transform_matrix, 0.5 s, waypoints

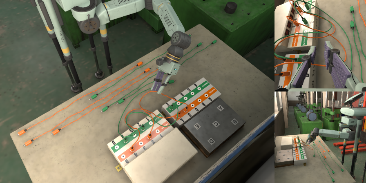R 741 70 128, 26 -67 -70, -95 -3 -32, 21. Base. Camera 1114 -344 1009, -41 32 -86, 60 80 1
matrix: -0.197 -0.946 0.257 0.741 -0.745 -0.026 -0.667 0.070 0.638 -0.323 -0.699 0.128; gripper: 0.021
base: 0.000 0.000 0.000

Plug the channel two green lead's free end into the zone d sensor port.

matrix: -0.405 -0.911 0.077 0.725 -0.889 0.373 -0.265 0.128 0.213 -0.175 -0.961 0.115
